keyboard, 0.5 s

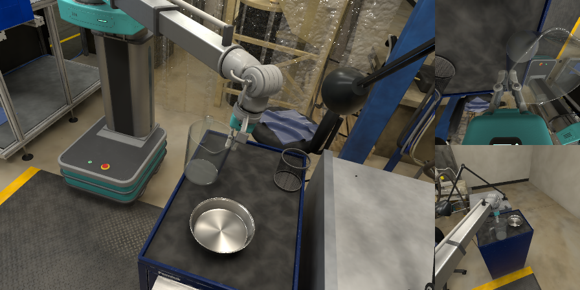R 96 479 590, -19 98 5, -97 -19 12, 2. Camera 609, 8 63 77, 99 -12 0

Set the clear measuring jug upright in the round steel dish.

> r52 x2
